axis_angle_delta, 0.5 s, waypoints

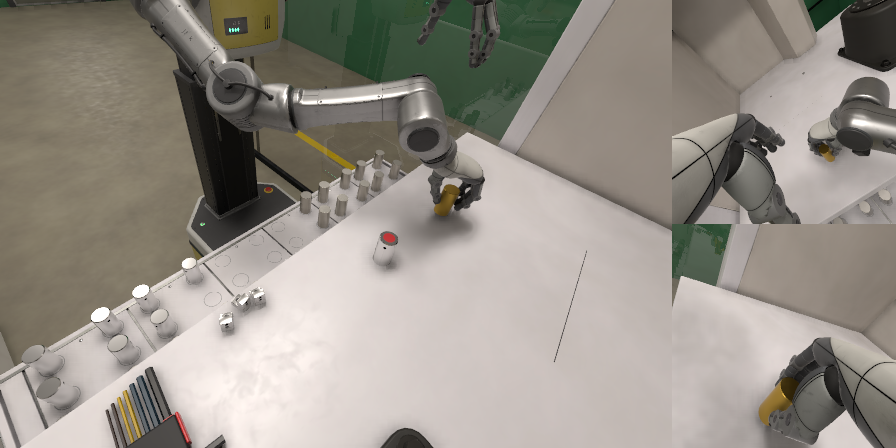R 835 -4 958, 2 16 -99, 67 73 13, 27, tips 15 29 134, 24 72 136, 6 72 135, -11 67 132. L 693 55 1210, 0 0 -100, -100 0 0, 104, tips 9 10 133, 25 -112 135, 6 -113 135, -11 -113 131. Camera 962 -581 1378, -40 56 -72, 73 68 12

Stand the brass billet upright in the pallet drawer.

right position: -0.1 0.0 4.5; rotation: 0.31 -0.94 0.14 0.2; gripper: 1.2; thumb: 0.4 4.1 -1.8; index: -0.3 -2.6 -1.0; middle: 0.0 -1.4 -0.5; ring: 0.0 -0.1 0.0
left position: -0.1 0.0 0.1; rotation: 0.10 -0.99 0.01 0.1
